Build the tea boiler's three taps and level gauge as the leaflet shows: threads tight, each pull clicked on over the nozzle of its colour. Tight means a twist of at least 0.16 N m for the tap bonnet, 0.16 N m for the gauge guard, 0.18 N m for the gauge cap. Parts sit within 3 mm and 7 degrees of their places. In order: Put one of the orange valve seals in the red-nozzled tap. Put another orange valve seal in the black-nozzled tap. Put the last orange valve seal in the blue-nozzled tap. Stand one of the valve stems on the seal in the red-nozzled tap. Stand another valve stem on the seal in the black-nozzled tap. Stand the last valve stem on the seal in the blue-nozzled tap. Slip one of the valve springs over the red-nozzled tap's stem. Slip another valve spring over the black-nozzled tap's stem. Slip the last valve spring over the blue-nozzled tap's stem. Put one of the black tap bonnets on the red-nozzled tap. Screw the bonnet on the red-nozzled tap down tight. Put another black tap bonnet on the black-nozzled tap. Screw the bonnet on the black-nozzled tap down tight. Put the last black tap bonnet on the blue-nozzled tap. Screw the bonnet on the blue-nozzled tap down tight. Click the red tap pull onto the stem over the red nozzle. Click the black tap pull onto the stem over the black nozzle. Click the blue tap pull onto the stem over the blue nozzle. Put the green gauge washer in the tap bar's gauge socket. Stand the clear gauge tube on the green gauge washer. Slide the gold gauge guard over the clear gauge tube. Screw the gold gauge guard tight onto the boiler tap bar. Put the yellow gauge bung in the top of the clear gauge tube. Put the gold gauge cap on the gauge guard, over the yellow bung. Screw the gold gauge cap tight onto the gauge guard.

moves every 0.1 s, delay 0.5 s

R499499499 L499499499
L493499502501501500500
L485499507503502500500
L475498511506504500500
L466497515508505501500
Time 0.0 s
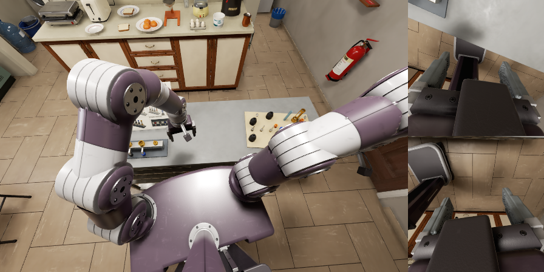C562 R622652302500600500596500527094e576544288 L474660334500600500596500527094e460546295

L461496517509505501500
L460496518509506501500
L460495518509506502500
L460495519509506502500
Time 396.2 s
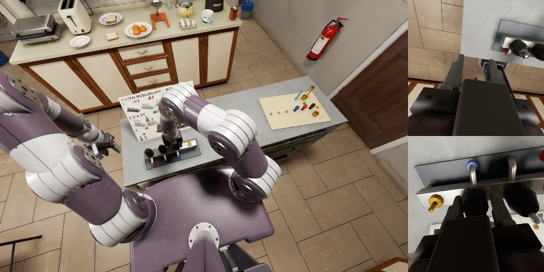C562 R459700338499600500406499466051e485581318 L392668317500600500596500527044e412549293

R500499499500500500497
hold
hold
hold
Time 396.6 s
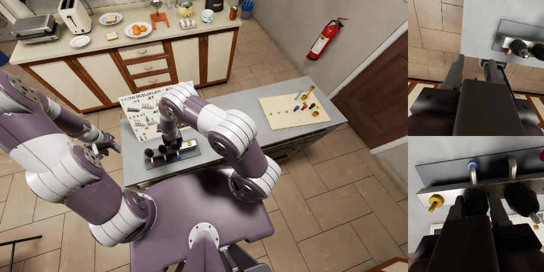C562 R459700338499600500406499466045e485581318 L392668317500600500596500527044e412549293

R500499499500506500500
R500500499500522500500
R500501499500536500500
R500501499500542500500
R500501499500544500500
R500500499500544500500
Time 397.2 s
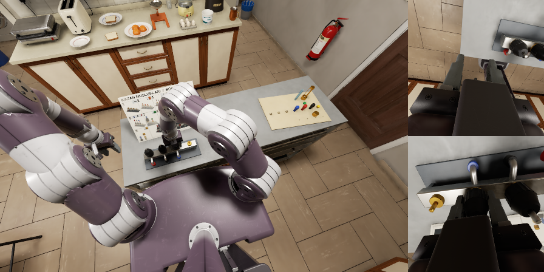C562 R459700338500600500406500466042e484581318 L392668317500600500596500527044e412549292

R501500499500543500500
R501500499500543500500
R501501499500543500500
R501501499500544500500
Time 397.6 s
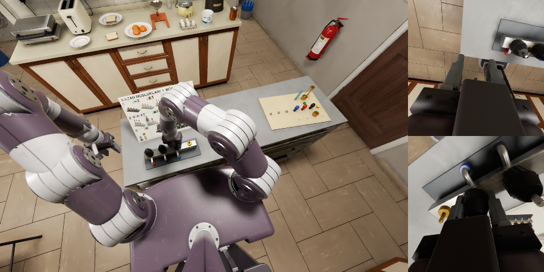C562 R459700338500600500401500511042e484581318 L392668318500600500596500527044e412549293

R501500499499543500500
R501500499499543500500
R501500498500543500500
R501501498500543500500
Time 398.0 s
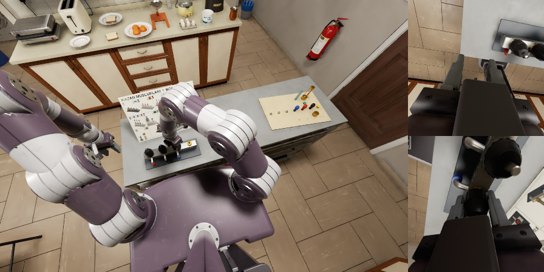C562 R459700338500600500428500570042e484581318 L392668317500600500596500527044e412549293

R501500498499543500500
R501500498499543500500
R501501498499543500500
R501501498499543500500
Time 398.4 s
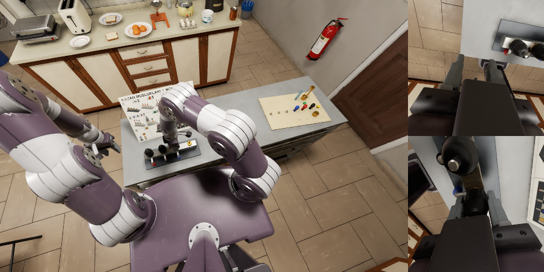C562 R459700339500600500486500599042e484581318 L392668317500600500596500527044e412549293

R501500498499543500500
R501500498499543500500
R501501497500543500500
R501501497500543501500
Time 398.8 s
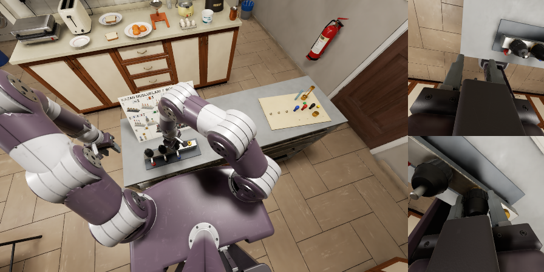C562 R459700339500600500549500587042e484581318 L392668317500600500596500527044e412549292

R501501497499537501500
R500500497499521500500
R500500497499507500500
hold
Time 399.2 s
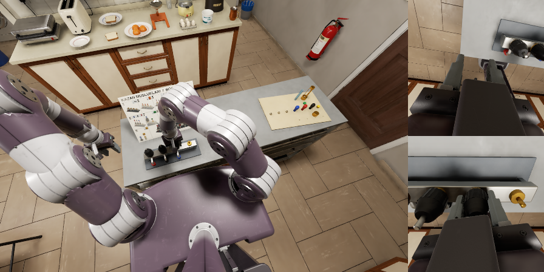C562 R459700339500600500592500539042e484581318 L392668317500600500596500527044e412549292

R500500498500499500497
hold
hold
hold
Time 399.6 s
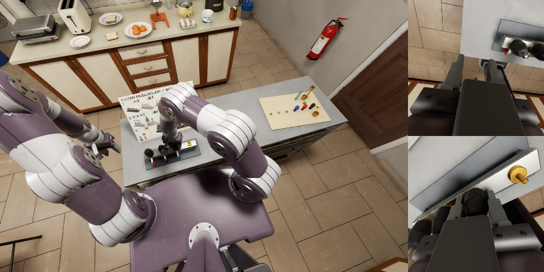C562 R459701338500600500599500489042e484581318 L392668317500600500596500527044e412549292

R501500498
hold
hold
R501500499
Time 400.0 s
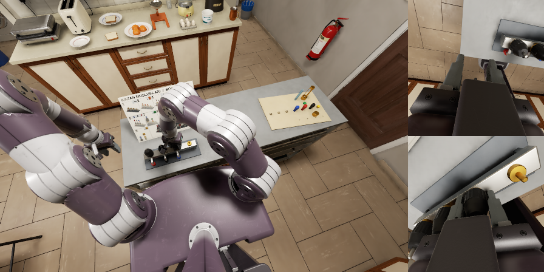C562 R459701339500600500599500488042e484581318 L392668317500600500596500527044e412549292

hold
hold
hold
R502499499
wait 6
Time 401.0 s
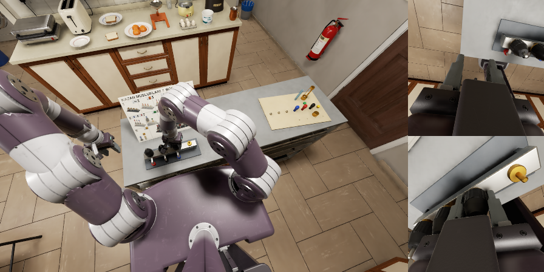C562 R459701339500600500599500489042e484581318 L392668317500600500596500527044e412549293

R501499499
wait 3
R501499499500502500500
R501499499500508501500
R501499499500513501500
R501499499500515500500
R501499499499515500500
R501499499500515500500
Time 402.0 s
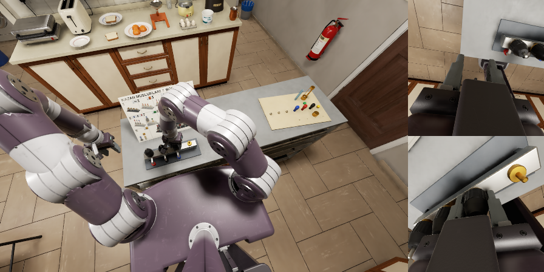C562 R459701339500600500599500489042e484581318 L392668317500600500596500527044e412549292

R501499499500516500500
R501499499500516500500
R501499499500515500500
R501499499500515500500
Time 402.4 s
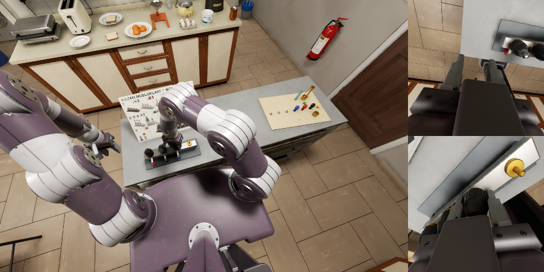C562 R459701339500600500596500472042e484581318 L392668317500600500596500527044e412549292

R501499499500515500500
R501499499500515500500
R501499499500515500500
R501499499500515500500
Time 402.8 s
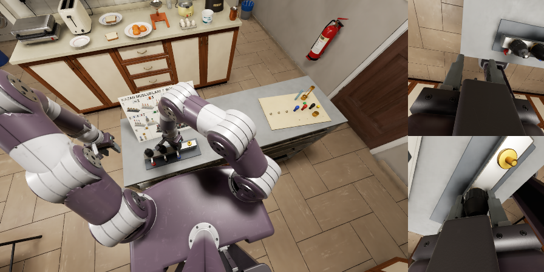C562 R459701339500600500587500450042e484581318 L392668317500600500596500527044e412549292

R501499499500515500500
R501499499500515500500
R501499499500515500500
R501499499500515500500
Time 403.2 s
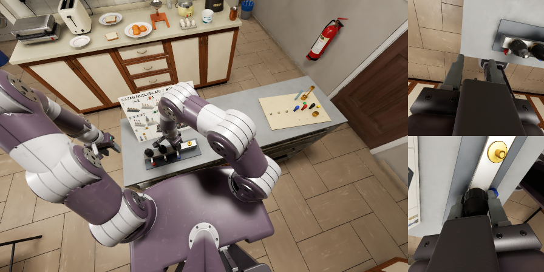C562 R459701338500600500573500432042e484581318 L392668317500600500596500527044e412549292

R501499499500513500500
R501499499500507500500
hold
hold
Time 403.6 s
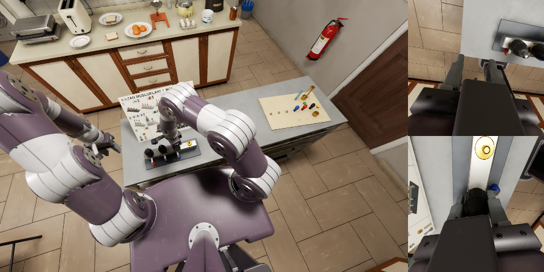C562 R459701338500600500556500417042e484581318 L392668317500600500596500527044e412549292

R501499499500503500500
R501499499500512500500
R501499499500519500500
R501499499500522500500
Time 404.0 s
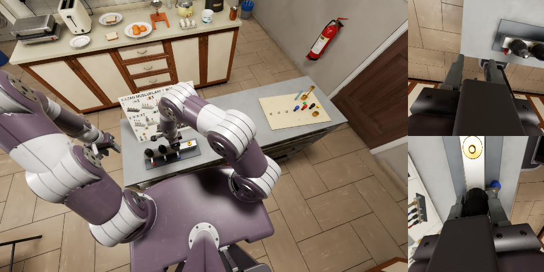C562 R459701338500600500540500408042e484581318 L392668317500600500596500527044e412549292

R501499499500523500500
R501499499500523500500
R501499499500520501500
R501499499500511501500
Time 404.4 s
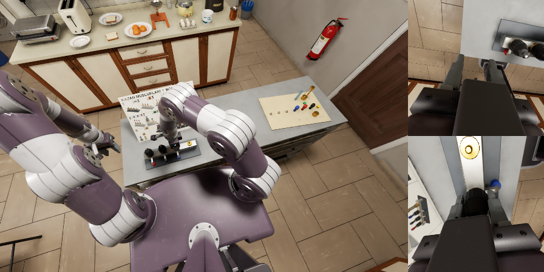C562 R459701338500600500532500405042e484581318 L392668317500600500596500527044e412549292

hold
hold
R501499499500500500522
hold
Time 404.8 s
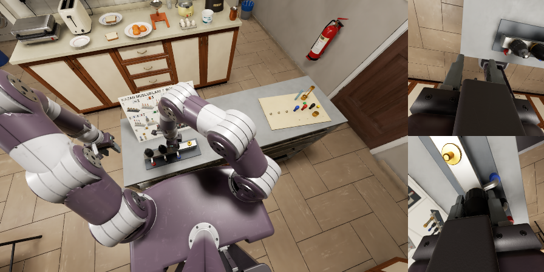C562 R459701338500600500498500400042e484581318 L392668317500600500596500527044e412549292

hold
hold
hold
hold
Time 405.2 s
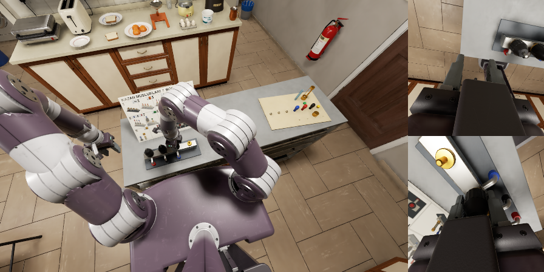C562 R459701338500600500488500401042e484581318 L392668317500600500596500527044e412549292

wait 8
R501499500500496500500
R501499500500485500500
R501499499500474500500
R501500499500470501500
R501499499500470501500
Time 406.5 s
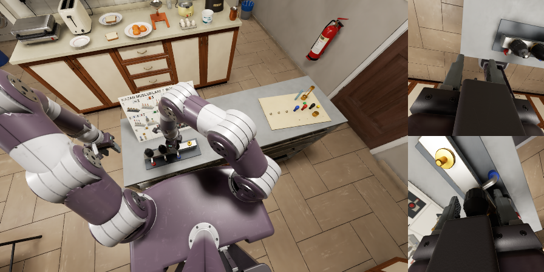C562 R459701338500600500488500401064e484581318 L392668317500600500596500527044e412549293

R501499500501470500500
R501499500501470500500
R501499499500469500500
R501499499500470500500
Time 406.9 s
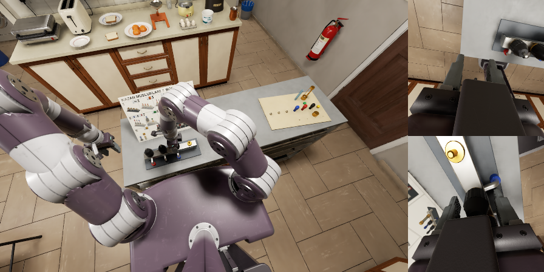C562 R459701338500600500516500401064e484581318 L392668317500600500596500527044e412549293

R501499499500470500500
R502499499500470500500
R501499500500470500500
R501499500500470500500
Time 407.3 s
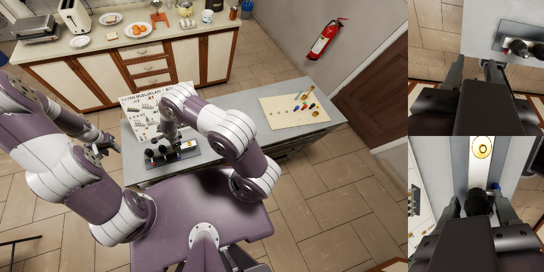C562 R459701339499600500558501419064e484581318 L392668317500600500596500527044e412549293

R501499499500470500500
R501500499500470501500
R501500499500470501500
R502499500500470500500
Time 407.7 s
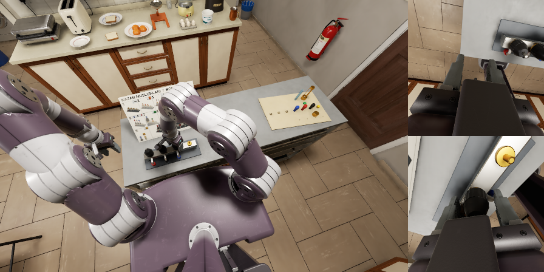C562 R459701338499600500589500453064e484581318 L392668317500600500596500527044e412549293

R501499500500470500500
R501499499500470500500
R501499499501469500500
R501499499501469500500
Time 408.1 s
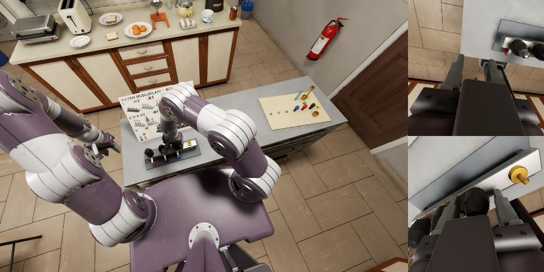C562 R459701338499600500600501498064e485581318 L392668317500600500596500527044e412549293

R501499499500470500500
R501499500500470500500
R501499500500470500500
R501499499500470500500
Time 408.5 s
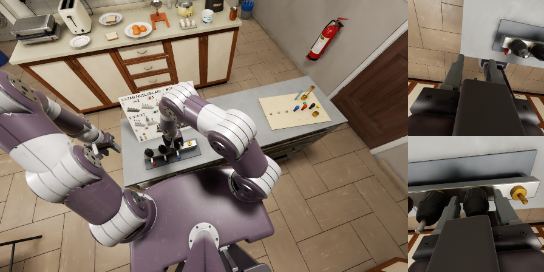C562 R459701338499600499590501543064e485581318 L392668317500600500596500527044e412549293

R501499499500470500500
R501499500500470501500
R501499500500474501500
R502499499500485500500
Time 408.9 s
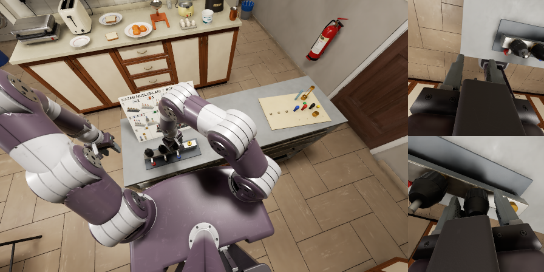C562 R459701339500600499561501579064e484581318 L392668317500600500596500527044e412549293

hold
hold
hold
hold
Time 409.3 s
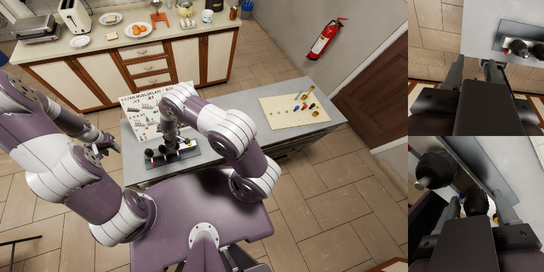C562 R459701339499600499520501598064e485581318 L392668317500600500596500527044e412549293

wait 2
R501500499501500500497
hold
R501499499500500500497
hold
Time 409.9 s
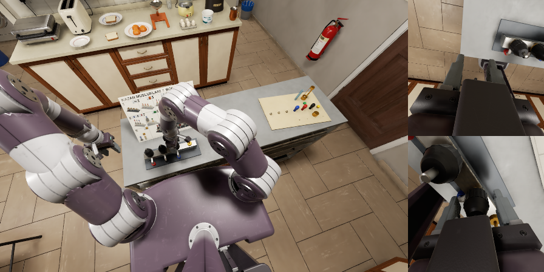C562 R459701339500600499511501599064e485581318 L392668317500600500596500527044e412549293

R501499500500500500497
hold
R501499499500500501497
hold
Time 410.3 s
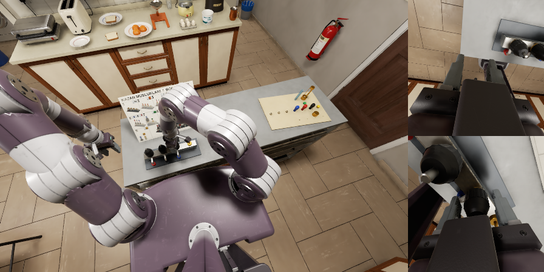C562 R459701338500600500511500599058e484581318 L392668317500600500596500527044e412549293

R501499499500500500497
hold
R501499500500500500497
hold
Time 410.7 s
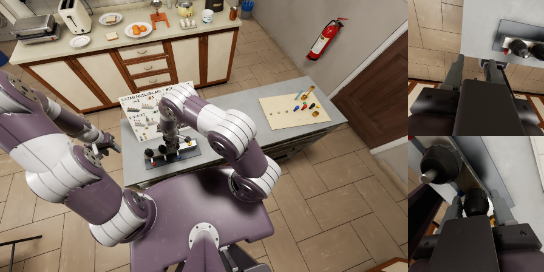C562 R459701339500600499511501599052e484581318 L392668317500600500596500527044e412549293

R501499499500500500497
hold
R501499499500500500497
hold
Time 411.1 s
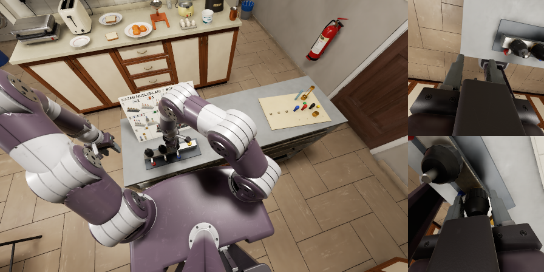C562 R459701338500600499512501599046e484581318 L392668317500600500596500527044e412549293

R501499499500500500497
hold
R501499499500500500497
hold
hold
